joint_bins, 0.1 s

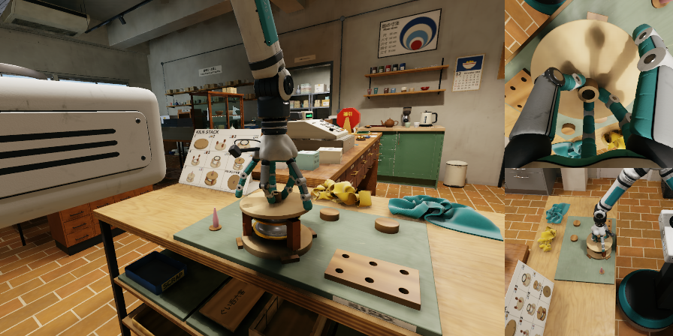R joints 3 35 117 0 28 -5, 518 -24 133, 0 0 -100, 100 3 0, 23, tips 0 -22 146, 89 -29 145, 11 15 146, -11 15 146, -89 -29 145. Torso joints 849. Base. Camera 40 -279 325, 81 54 -22, 55 -84 -4

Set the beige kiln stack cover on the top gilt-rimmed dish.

128 128 128 128 128 128 14 128 128 128 128 128 128 128 128 128 128 128 128 128 128 128 128 128 128 128
